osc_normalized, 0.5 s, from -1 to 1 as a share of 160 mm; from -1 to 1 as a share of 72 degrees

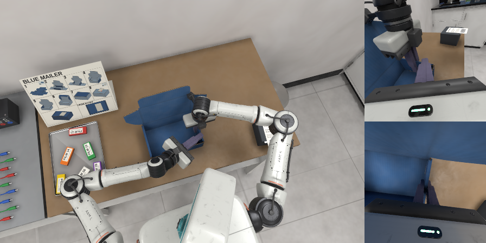R 464 -164 37, 1 0 -100, -1 -100 0, 9. L 409 -153 98, 38 -83 -42, -91 -41 -1, 0. Base. Camera 97 40 1181, 35 -12 -93, -31 -95 1

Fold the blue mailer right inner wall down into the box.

[0.000, -0.002, -0.016, -0.002, 0.000, 0.000, 0.90, 0.002, -0.001, -0.073, 0.000, 0.000, 0.000, 1.00, 0.000, 0.000, 0.000]
